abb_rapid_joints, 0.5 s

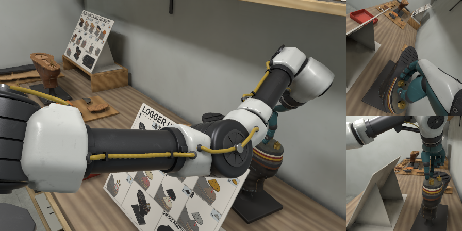R joints 53 52 52 64 -94 -57, 492 -597 241, 0 0 -100, 84 54 0, 27, tips 15 25 124, 24 67 125, 6 68 125, -10 42 64, -22 40 58. Torso joints 405. Base. Camera -267 -396 658, 90 4 -44, 7 -100 4
MoveAbsJ [52.9,52.2,51.6,64.4,-94.4,-57.1], vmax, fine, tool0;
g_MoveTo 27.1;
Set_thumb [14.6,25.4,123.8];
Set_index [23.6,67.3,125.0];
Set_middle [6.0,67.6,125.4];
Set_ring [-10.4,41.5,64.1];
Set_little [-22.0,39.8,57.7];
Set_torso [404.7];
Set_base [0.0,0.0,0.0];

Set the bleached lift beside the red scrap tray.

MoveAbsJ [49.2,54.5,59.0,65.5,-91.8,-45.8], vmax, fine, tool0;
g_MoveTo 26.7;
Set_thumb [14.7,24.6,123.8];
Set_index [23.5,67.4,124.8];
Set_middle [5.9,67.5,125.4];
Set_ring [-10.4,40.5,65.0];
Set_little [-21.4,38.9,59.4];
